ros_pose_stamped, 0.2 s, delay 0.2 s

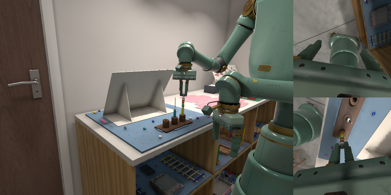R 389 -209 965, 0 0 -100, 92 -39 0, 12. L 334 99 848, 0 0 -100, 0 -100 0, 110. Base. Camera 657 617 1142, -9 -97 -23, -100 10 0
right_pose: {position: {x: 0.3892, y: -0.2087, z: 0.9654}, orientation: {x: -0.833, y: -0.554, z: 0.001, w: 0.000}}
right_gripper: {position: 0.0124}
left_pose: {position: {x: 0.3343, y: 0.0995, z: 0.8476}, orientation: {x: -1.000, y: 0.000, z: 0.000, w: 0.000}}
left_gripper: {position: 0.1100}
base: {forward: 0.0000, left: 0.0000, turn_left: 0.000}

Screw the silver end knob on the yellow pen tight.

right_pose: {position: {x: 0.3891, y: -0.2084, z: 0.9648}, orientation: {x: -0.894, y: -0.448, z: 0.001, w: 0.001}}
right_gripper: {position: 0.0099}
left_pose: {position: {x: 0.3344, y: 0.0994, z: 0.8476}, orientation: {x: -1.000, y: 0.000, z: 0.000, w: 0.000}}
base: {forward: 0.0000, left: -0.0001, turn_left: 0.000}
